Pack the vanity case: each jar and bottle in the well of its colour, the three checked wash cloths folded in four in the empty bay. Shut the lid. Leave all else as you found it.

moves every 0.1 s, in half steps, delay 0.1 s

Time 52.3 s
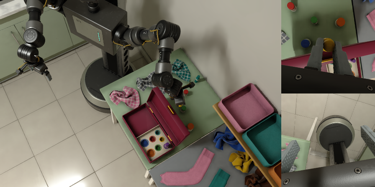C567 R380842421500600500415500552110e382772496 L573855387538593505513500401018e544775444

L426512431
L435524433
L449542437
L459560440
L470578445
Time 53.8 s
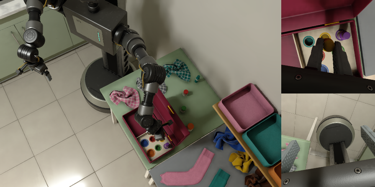C567 R380842421500600500415500552110e382772496 L553905354537593505513500401018e531808405

L507544500
L503530499
L502522501
L502514501
L501510503
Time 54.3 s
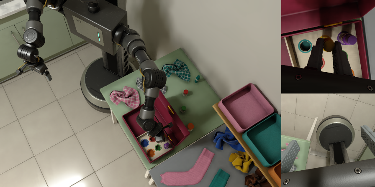C567 R380842421500600500415500552110e382772496 L554916354537593505513500401018e532815402

hold
hold
L500498500
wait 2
L500502500
L500504500
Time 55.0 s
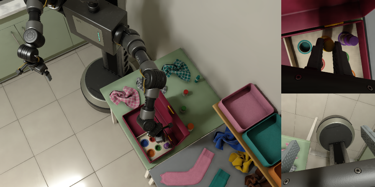C567 R380842421500600500415500552110e382772496 L555917354537593505513500401018e532815402

L499508502
L499510502
L501512503
L502514501
L500514500
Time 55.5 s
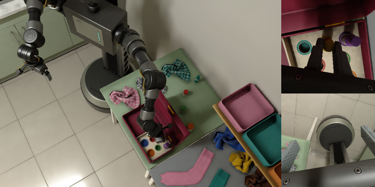C567 R380842421500600500415500552110e382772496 L555919354537593505513500401018e532817402

L498512499
L498510499
L500506500
hold
L500500500
